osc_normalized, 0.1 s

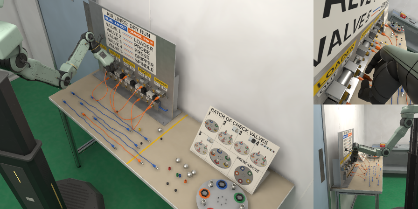R 674 -202 188, 22 -4 -97, -46 -88 -7, 9, tips 21 36 129, 23 76 131, 8 53 82, -13 51 73. Base. Camera -845 -903 1464, 69 18 -70, 25 -97 0

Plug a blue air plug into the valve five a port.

[-0.038, 0.023, 0.038, 0.000, 0.000, 0.042, 0.90, 0.000, 0.000, 0.000, 0.000, 0.000, 0.000, 0.000, -0.006, 0.006, 0.000, 0.000, 0.000, 0.000, 0.000, 0.000]
